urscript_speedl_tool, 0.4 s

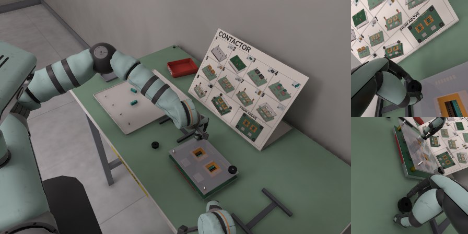R 100 774 349, 0 100 0, 24 0 97, 26, tips 13 13 104, 13 66 106, 6 36 62. L 88 728 644, 1 100 -1, -55 0 -84, 12, tips 14 -22 104, 13 -57 105, 5 -37 53. Base. Camera 1647, 0 70 71, 100 0 0

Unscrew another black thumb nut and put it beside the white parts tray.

speedl(in_tool([-0.001, 0.000, 0.001, 0.00, 0.00, 0.00]), a=5) # right
rq_move(173) # right
set_thumb([0.000, 0.000, 0.000]) # right
set_index([0.000, 0.000, 0.000]) # right
set_middle([0.000, 0.000, 0.000]) # right
speedl(in_tool([0.000, 0.001, -0.001, 0.01, 0.01, -1.11]), a=5) # left
rq_move(255) # left
set_thumb([0.000, 0.000, 0.000]) # left
set_index([0.000, 0.000, 0.000]) # left
set_middle([0.000, 0.000, 0.000]) # left
set_base([0.000, 0.000, 0.000])
